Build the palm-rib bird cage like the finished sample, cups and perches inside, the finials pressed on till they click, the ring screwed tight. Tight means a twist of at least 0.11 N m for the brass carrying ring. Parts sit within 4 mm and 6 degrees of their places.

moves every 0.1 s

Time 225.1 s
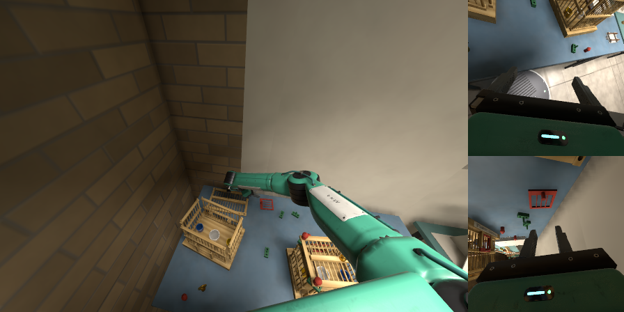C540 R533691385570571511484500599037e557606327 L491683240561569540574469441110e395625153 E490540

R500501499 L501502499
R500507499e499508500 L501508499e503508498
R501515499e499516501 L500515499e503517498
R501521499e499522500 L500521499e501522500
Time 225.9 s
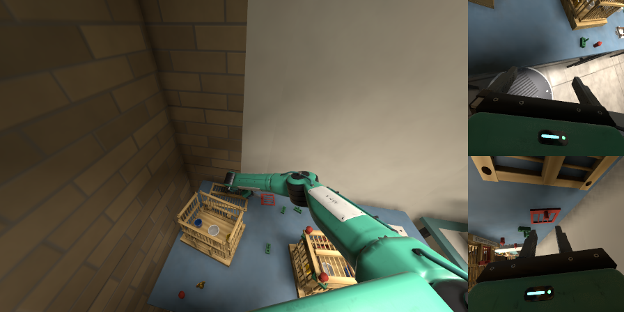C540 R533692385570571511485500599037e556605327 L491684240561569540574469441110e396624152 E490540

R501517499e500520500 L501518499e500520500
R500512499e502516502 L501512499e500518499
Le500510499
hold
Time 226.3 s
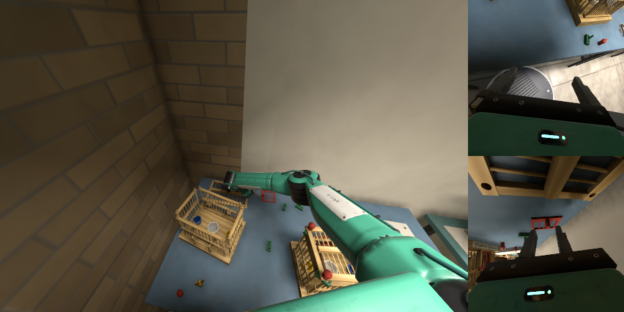C540 R533690385570571511484500599037e557605328 L491682239561569540574469441110e396625152 E490540

hold
hold
hold
R508506501
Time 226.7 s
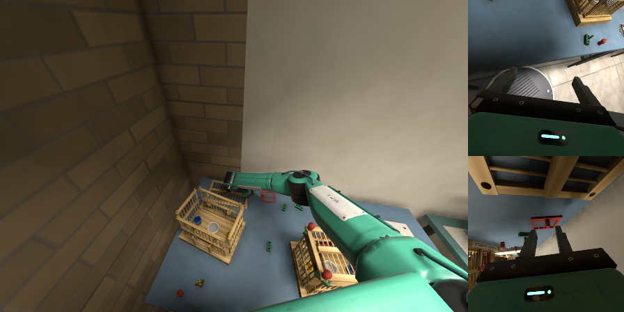C540 R533690385570571511484500599037e557605328 L491683240561569540574469441110e396625152 E490540

R515512503
R517514503500501500500
R515513503
R513512502500500500500
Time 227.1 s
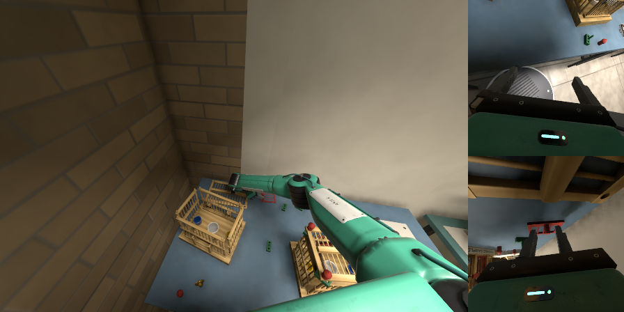C540 R540697387570571510486500599037e558608326 L491683240561569540574469441110e396625152 E490540

R512510501
R508506500
hold
hold
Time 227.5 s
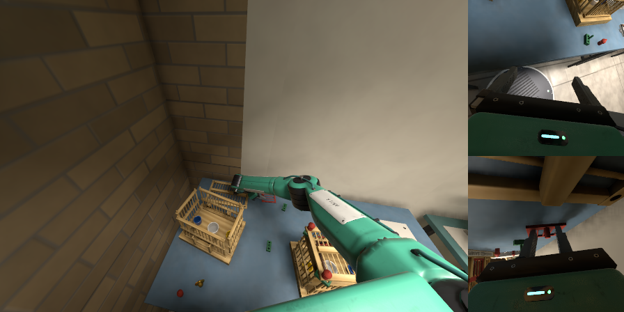C540 R542699387570571510485500599037e558609326 L491683240561569540574469441110e396625152 E490540

R501500499500500500464
hold
hold
hold
R500498500
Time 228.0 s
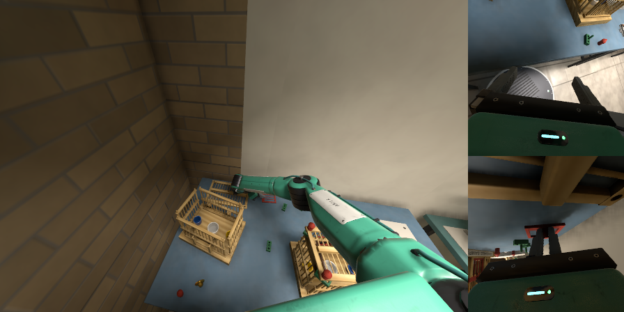C540 R542699387570571510485501599011e558609326 L491683240561569540574469441110e396625152 E490540

R500489500
R501477499
R501473499
R500476499
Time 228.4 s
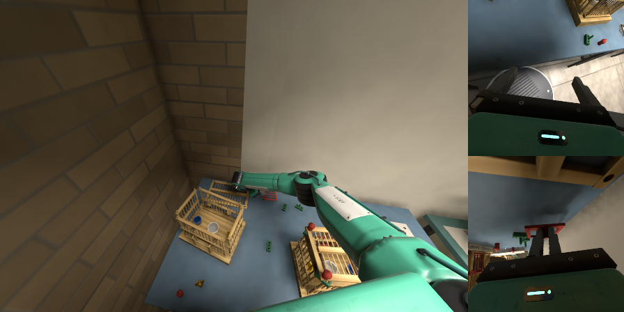C540 R542691387570571511485500599011e564605328 L491683240561569540574469441110e396625152 E490540

R500486499
hold
R500499499
hold
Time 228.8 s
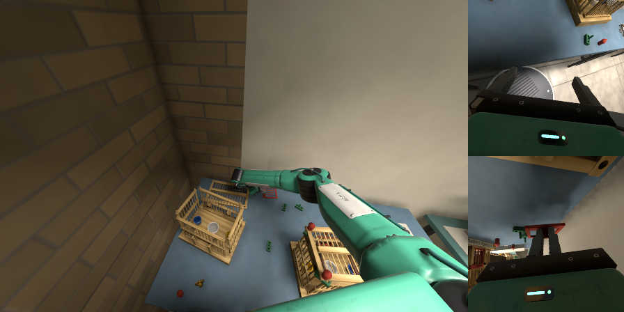C540 R542688387570571510485500599011e565603328 L491683240561569540574469441110e396625152 E490540

R500496499
R500484499
R500468499
R502453498499499500500
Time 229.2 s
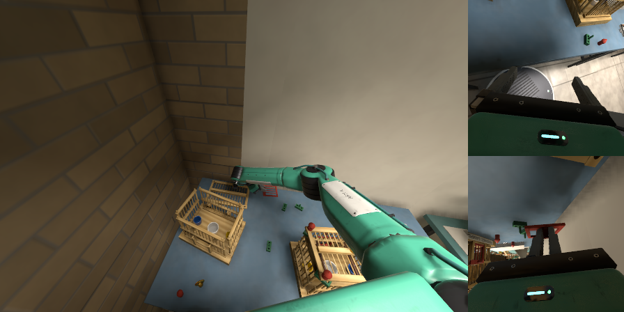C540 R542681387570571511485500599011e569599330 L491683239561569540574469441110e396625152 E490540

R503442498497498500500
R505437496495496499500
R506437493493494498500e523463506
R508439488488489498500e521450507
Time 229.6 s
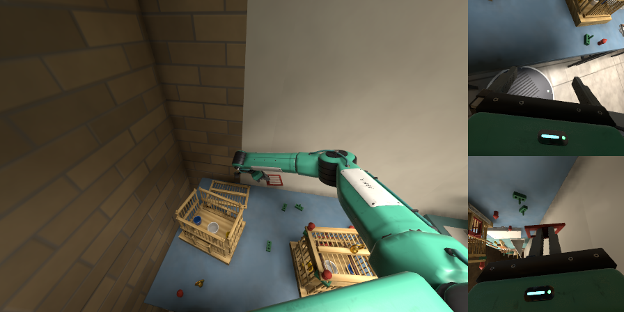C540 R544655385570571511478507597011e580585333 L491683240561569540574469441110e395625152 E490540

R509442482484484497500e517435507
R509452476480480496500e512435504
R507464471476477496500e509447500 Le500501500
R503474468475476496500e504455498
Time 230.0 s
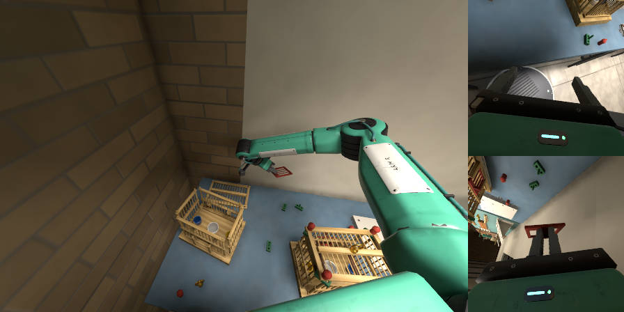C540 R547635376570571512451534580011e587559334 L491683240561569540574469441110e396625152 E490540

R499482466476475496500e503467497
R494485464476475496500
R490486463476475495500
R484485462476474495500e491480500
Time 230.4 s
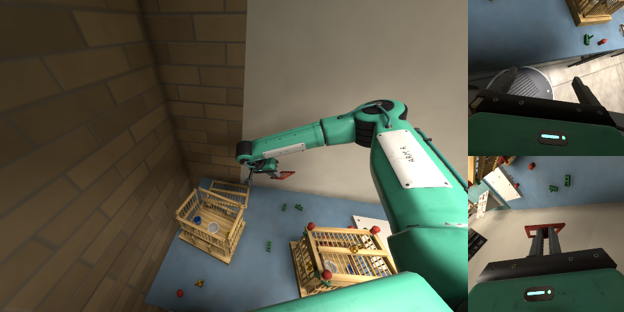C540 R545627360569571513431560540011e588548333 L491683240561569540574469441110e395625152 E490540

R480484460476475496500e482475501
R476481458476475495500e480475501
R473480457477474495500e472471500
R470478456477474496500e468471499
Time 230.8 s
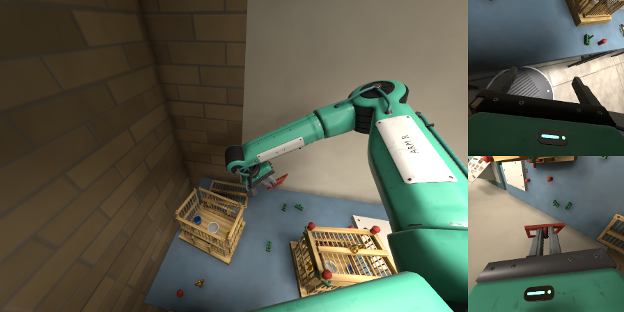C540 R535620343568572515429570488011e579536333 L491683240561569540574469441110e396625152 E490540

R467476456477475495500e462470498
R465476456478475495500e456468495
R462476455478474495500e454467492
R461475455477474495500e450465486
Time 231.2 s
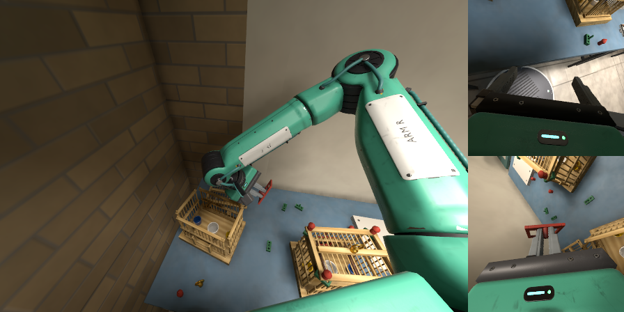C540 R520609324567572518449562441011e561522331 L491683240561569540574469441110e396625152 E490540

R461476456478475495500e450471484
R459477456478474494500e450475482
R458479458478474494500e452483483
R457481459478474494500e453484480
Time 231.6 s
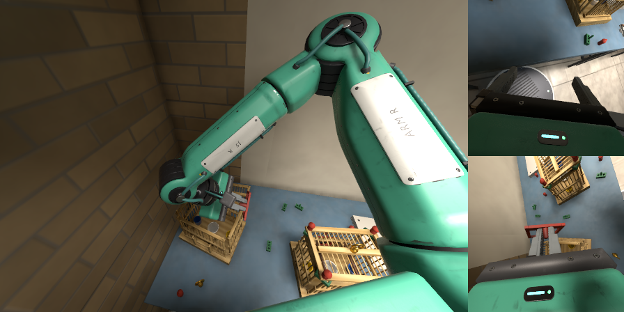C540 R502599306566572520483540410011e540511324 L491683240561569540574469441110e396625152 E490540

R461484463480475495500e458493484
R476491476487485497500e475501492
R493497492495495499500
R501500499
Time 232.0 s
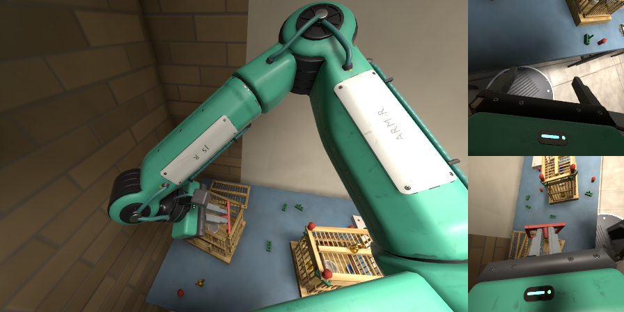C540 R492595297565573521507522403011e529509320 L491683240561569540574469441110e397625153 E490540

hold
hold
hold
hold
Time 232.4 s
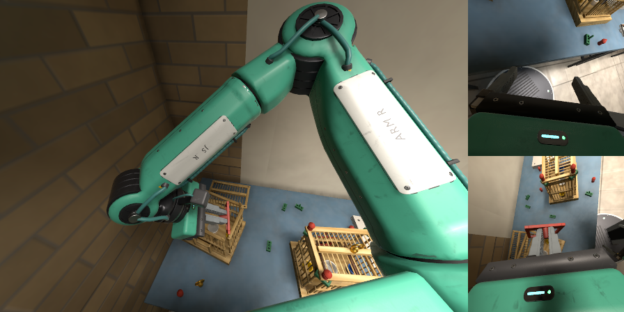C540 R491595296565573521507522403011e528509320 L491683240561569540574469441110e396625152 E490540

hold
hold
R484496486492489497500e481499492
R465494473483478494500e463500484
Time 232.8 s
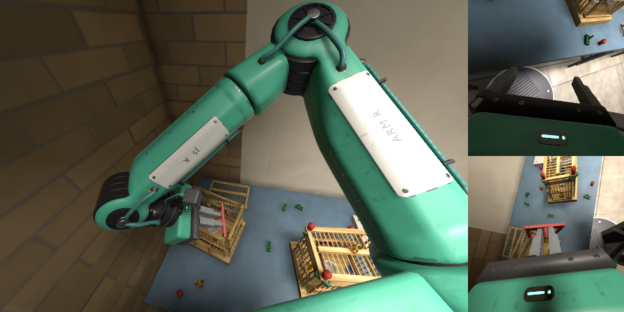C540 R486594292565573522519512403011e524509318 L491683240561569540574469441110e395625152 E490540

R458498470480474493500e459512487
R461506476480474493500
R466519487480473493500
R470531497481474493500
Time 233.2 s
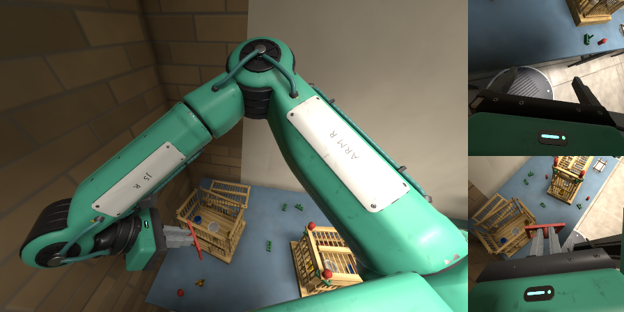C540 R469600285564573525555479419011e508518316 L491683240561569540574469441110e396625152 E490540

R477544508483477494500
R482553515486479495500e483550508
R488557521491482496500e489547508
R493558525494485498500e494547508
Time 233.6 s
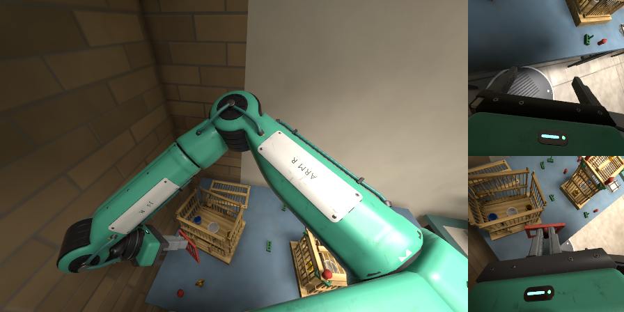C540 R461623292562573529573460444011e500539318 L491683240561569540574469441110e397625152 E490540

R497558528498487499500e499544508
R500558529501488501500e499541505
R501556529506488503500e501539504
R502552527510488504500e502538503 Le499500500
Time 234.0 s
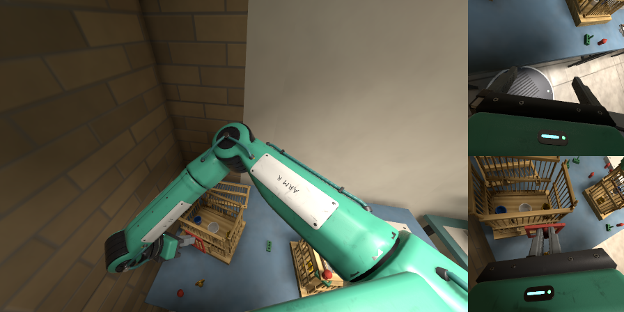C540 R461648305555572542582463456011e500558320 L491683240561569540574469441110e396625152 E490540

R502539519512490505500e502531501
R501524511512493506500e502524500
R501510505508496505500e501511500
Re500502500
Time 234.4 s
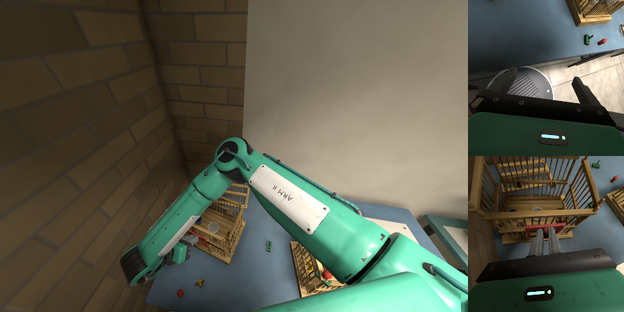C540 R460657309547569556588474459011e500568320 L491683240561569540574469441110e396625152 E490540

hold
R501499499
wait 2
R502499500
R503499500
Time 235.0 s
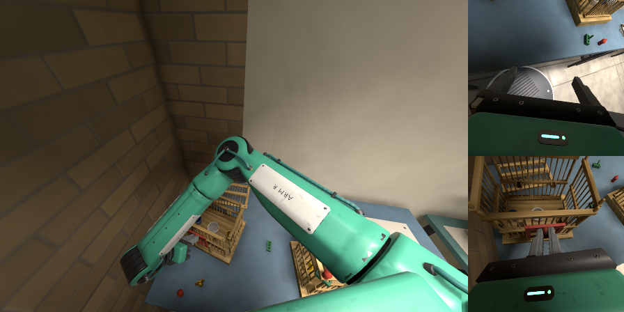C540 R461656310546569556588474460011e500567321 L491682240561569540574469441110e396625152 E490540

hold
hold
hold
R502501505500501500500
R504502510500502500500
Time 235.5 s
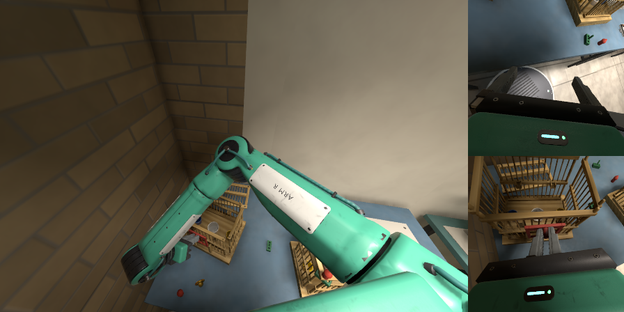C540 R461657311547569556587474459011e501567321 L491682240561569540574469441110e396625152 E490540

R504504507e507508504
R502507502e505513502
R501509499e503516500
R501508499e503514500
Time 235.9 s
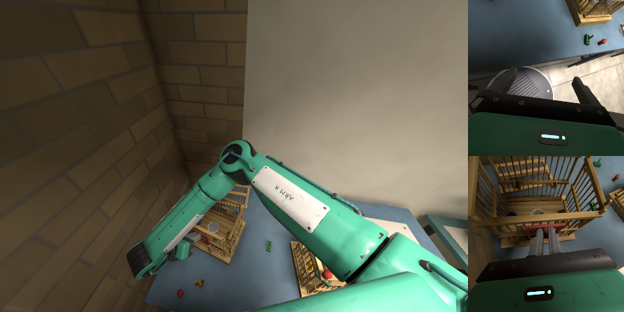C540 R462660312547569555587474458011e503572322 L491683240561569540574469441110e396625152 E490540

R501504499e502509500
hold
hold
R502511499499500501500
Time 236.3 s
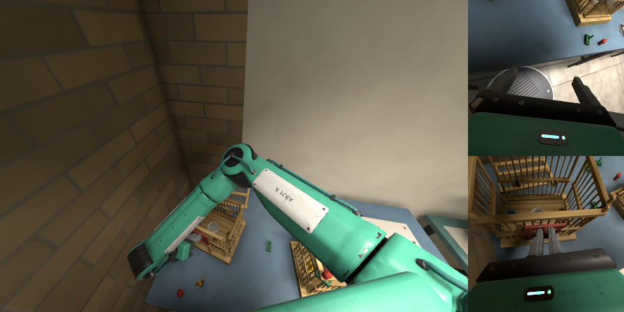C540 R462661312547569555587474458011e504574322 L491683240561569540574469441110e396625152 E490540

R502522499498500501500e506522499
R501525500497500501500e511529500
R501523500497500502500e508523499
R501518499e503515498
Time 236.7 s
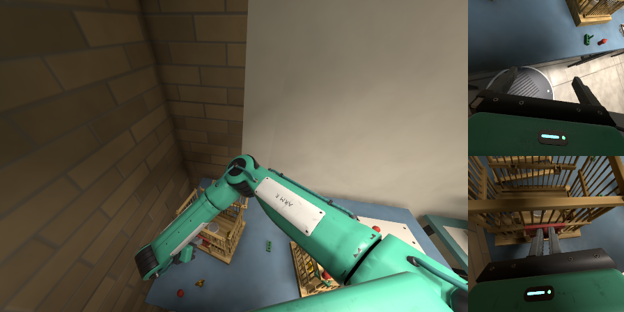C540 R462672313546572552587474459011e506584321 L491683240561569540574469441110e396625152 E490540

R501513498
R501507498
R501502499
hold
hold
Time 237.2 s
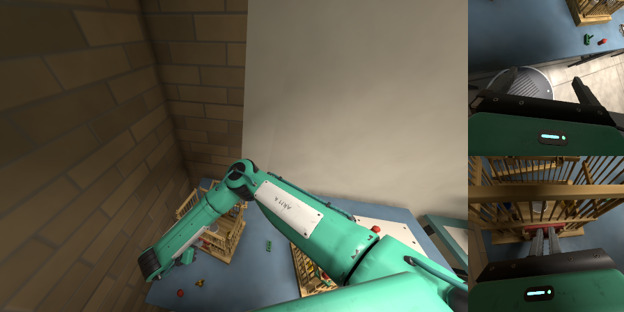C540 R462675313546572553587474459011e506587321 L491683240561569540574469441110e396625152 E490540

R501499499499500500519
hold
hold
hold
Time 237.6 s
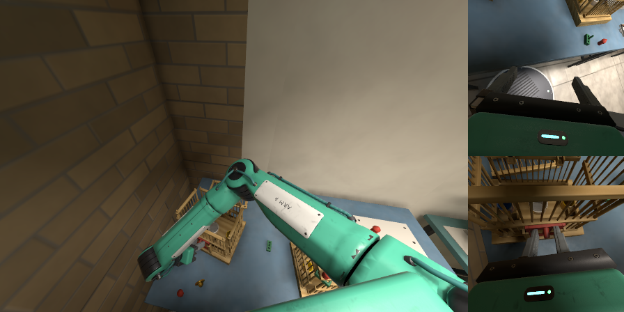C540 R462675312546572552587474459030e506587321 L491683240561569540574469441110e396625152 E490540

R499496497
R495490493
R492485489
R491484488
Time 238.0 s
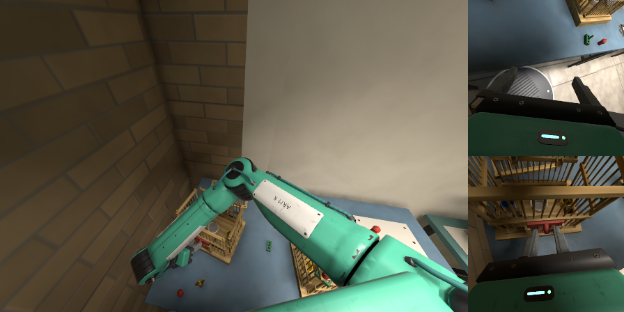C540 R459671309546572552588474459030e505585320 L491683240561569540574469441110e396625152 E490540

R494488491
hold
hold
hold
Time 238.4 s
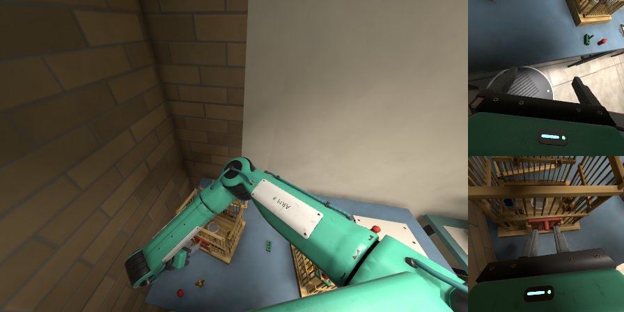C540 R458669308546572552587474459030e503584319 L491683240561569540574469441110e396625152 E490540

hold
B499500499
B491501494
B476502484
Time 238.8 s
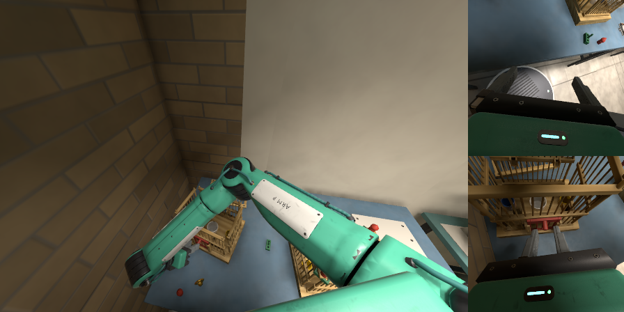C540 R458669307546572552587473459030e503584319 L491683239561569539574469441110e397625151 E490540

B461504474
B453505469
B451506467
B456505471
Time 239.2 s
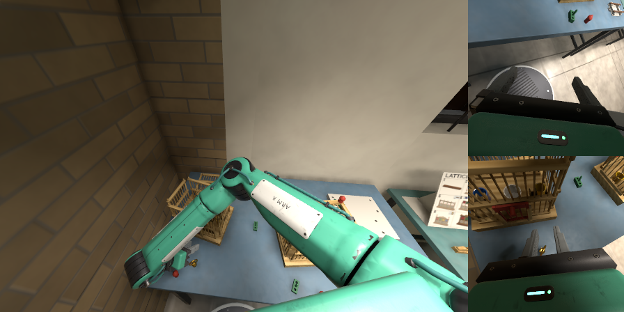C540 R457668308546572552588474459030e501584323 L491683240561569540574469441110e396625154 E490540

B468504479
L500500504 B485502489
hold
hold
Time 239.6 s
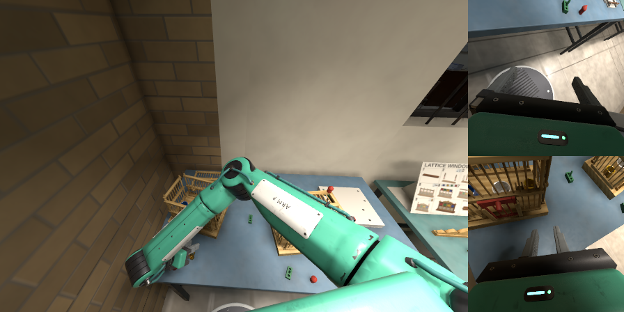C540 R458669308546572552587474459030e503584320 L491683240561569540574469441110e396625152 E490540

hold
hold
hold
hold
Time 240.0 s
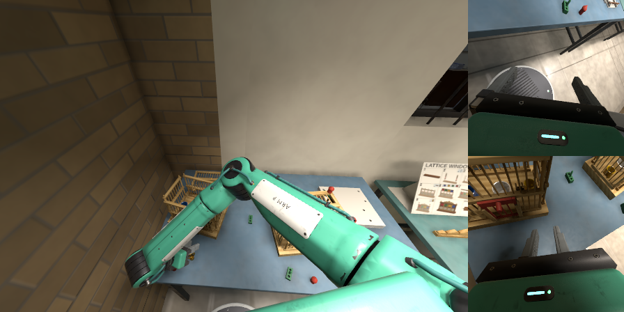C540 R458669308546572552587474459030e503584320 L491683240561569540574469441110e396625152 E490540

hold
hold
hold
R503490498495500505500
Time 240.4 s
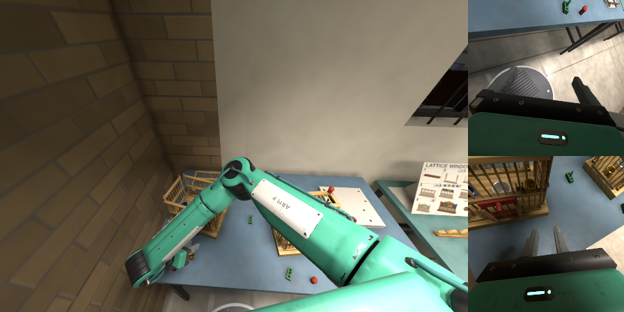C540 R458668308545573551588474460030e503584319 L491683240561569540574469441110e396625152 E490540

R507480498489501511500
R521471500485503515500
R535465502484505517500
R546465504487506515500
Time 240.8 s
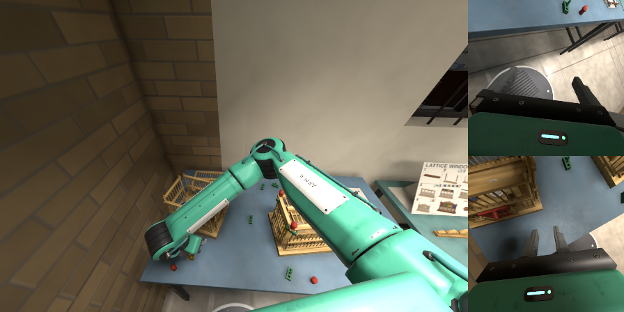C540 R468655308528591532590487459030e525576332 L491683240561569540574469441110e396625152 E490540

R552469504490507513500
R554473504492508510500
R556475505493508508500
R559478506495508506500
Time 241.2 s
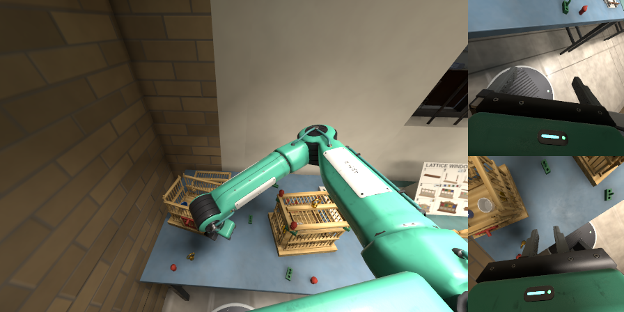C540 R492644310516597519587495451030e559568338 L491683240561569540574469441110e396625152 E490540

R560479507496509505500
R560481506497509505500
R560483506498509504500
R560484506498509503500
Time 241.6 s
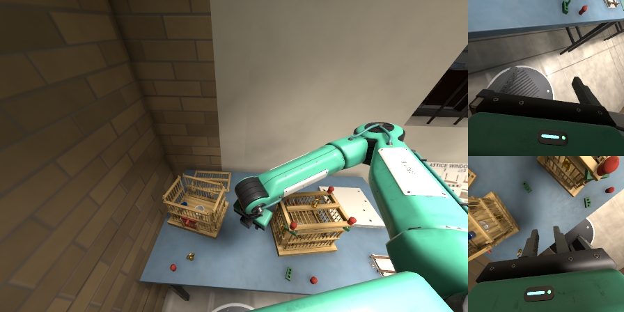C540 R518636313511598514580500440030e595563331 L491683240561569540574469441110e396625152 E490540

R560485507498509503500
R561486506498509502500
R561487505498510502500
R561488505499510502500
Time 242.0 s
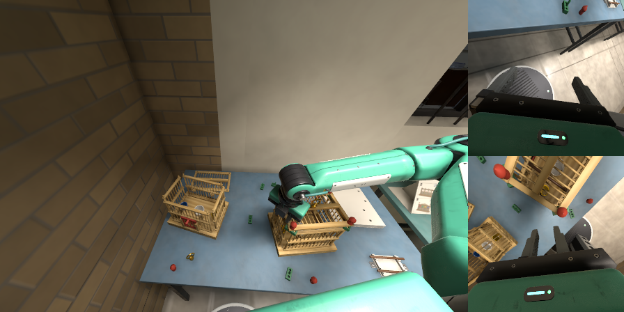C540 R544630316508599509570501429030e627559309 L491683240561569540574469441110e395625152 E490540

R562489505499510501494
R562490505499510501500
R561492505499510502500
R561494504499510501500
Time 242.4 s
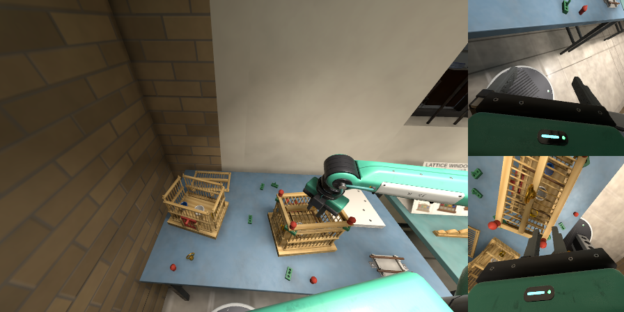C540 R571627318505600507559502419024e649560277 L491683240561569540574469441110e395625152 E490540

R562496502499510501500
R562499501499511501500
R562502500499511501500e509506442
R561505499499511501500e505508448
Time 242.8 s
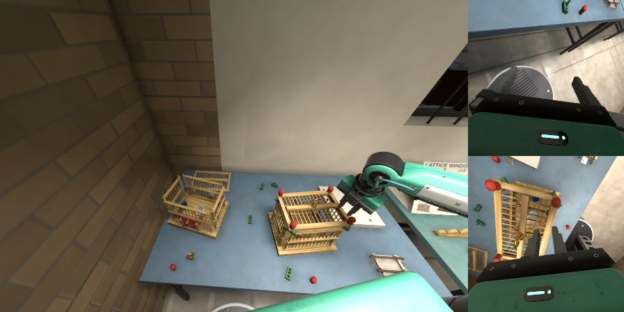C540 R599627319503600504545502411024e656562249 L491682240561569540574469441110e395625153 E490540

R561509498499511501500e502507455
R559515496499511501500e500504462
R558520494499511500500e499504467
R554525493499510500500e498504476
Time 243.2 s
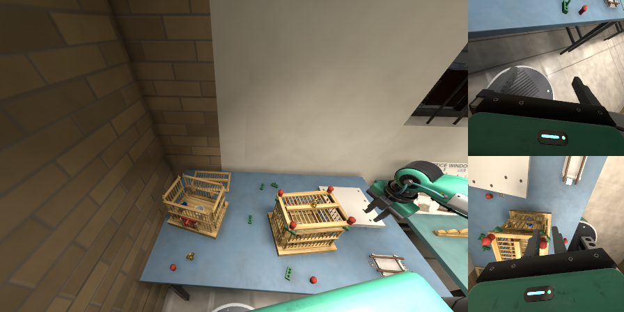C540 R624635317501600502529502404024e656565231 L491683240561569540574469441110e395625153 E490540

R552530492499509500500
R548535490499507500500
R545540488500506500500
R542544488500506500500e500500498
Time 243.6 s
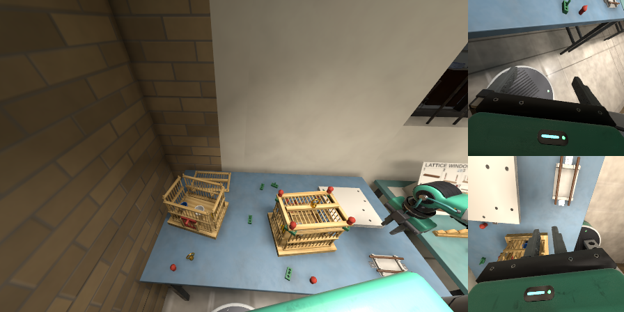C540 R646652312500600501518501402024e655564225 L491683240561569540574469441110e395625153 E490540

R538546488500506499500e500504504
R534548488500506499500
R531549488500506500500
R529551487500507500500e503489534
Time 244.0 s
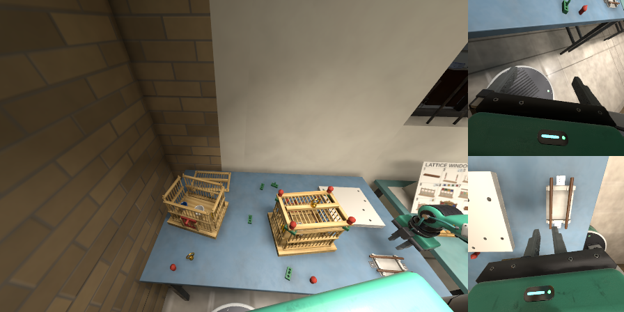C540 R661674307499600500508500400024e656565230 L490683240561569540574469441110e395625153 E490540

R524549490500509499500e502486546
R515541493500510499500e500493544
R507528496501510499500e499500531
R503514497501507499500e499501516
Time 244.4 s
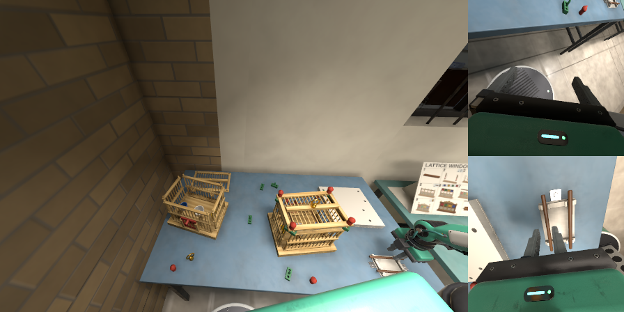C540 R667691304500600500494500400024e656562247 L490683240561569540574469441110e395625152 E490540

hold
R499498499500500500500
hold
R499499500
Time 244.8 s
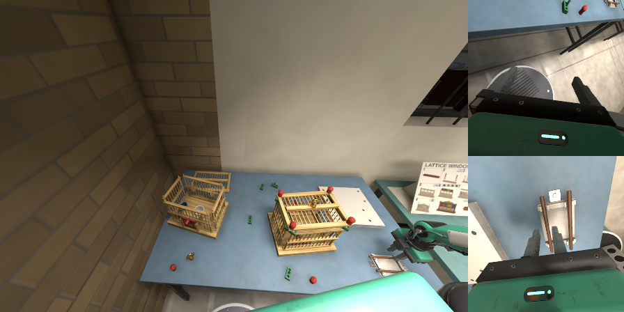C540 R667691304500600500493500400024e656562248 L490683240561569540574469441110e395625153 E490540

hold
hold
R498499500
R496499500
hold
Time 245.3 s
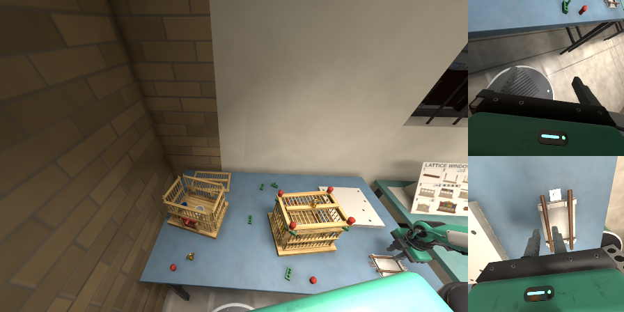C540 R666691304500600500493500400024e656562249 L490683240561569540574469441110e395625153 E490540

hold
R499500499
R497508498
R496516498
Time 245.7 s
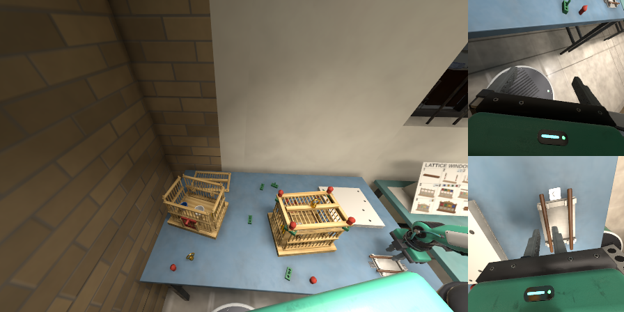C540 R666693304500600500493500400024e656562250 L490683240561569540574469441110e395625153 E490540

R497519499
R498517499
R499510500
hold
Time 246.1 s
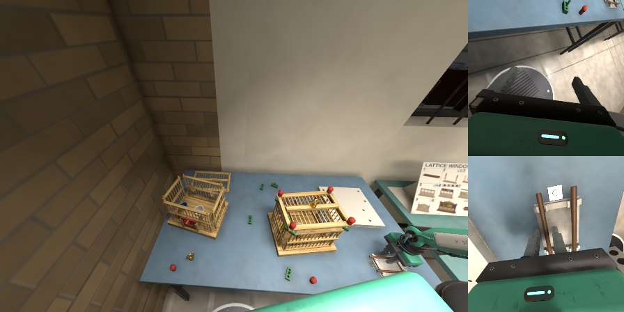C540 R665700303500600500493500400024e654565257 L490683240561569540574469441110e395625152 E490540

R499499499
R498498499500500500476
hold
hold
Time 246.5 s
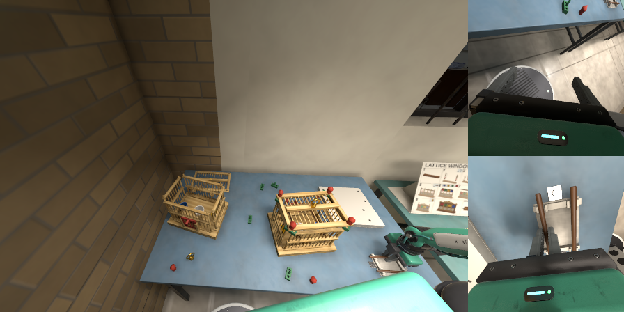C540 R665700303500600500493500400008e654565258 L490683240561569540574469441110e395625153 E490540

R500499500
R500497500
R499488500
R499477500
